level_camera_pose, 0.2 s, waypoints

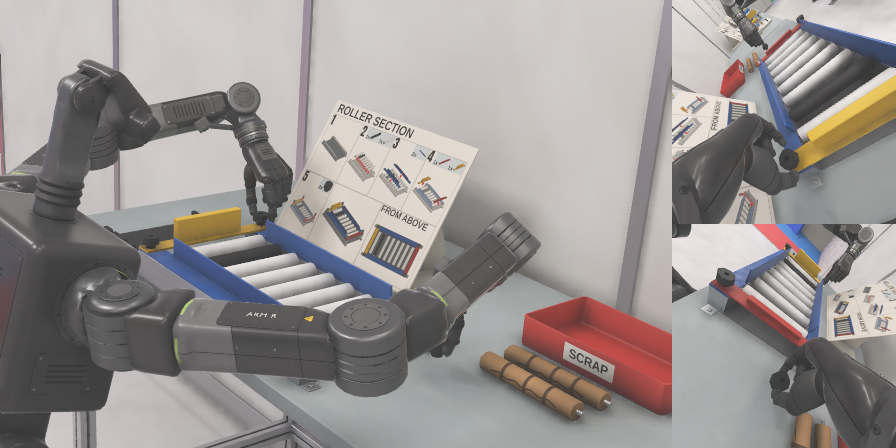R 199 713 1495, 0 100 0, -59 0 81, 13, tips 15 27 124, 16 66 125, 6 43 68, -10 40 60, -21 40 54. L -104 694 1992, 0 100 1, -62 0 78, 26, tips 15 -18 124, 15 -76 126, 6 -43 74, -10 -40 66, -21 -39 60. Base. Camera 1598, 2 33 94, 100 -6 0
R550678624500600500441500581013t500500500i500500500m500500500r500500500l500500500 L474673748500600501438500578026t500500500i500500500m500500500r500500500l500500500 B500500500

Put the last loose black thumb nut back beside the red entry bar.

R549669630500600499441501580000t501513497i501488496m500500497r500501497l501500500 Lt500501500
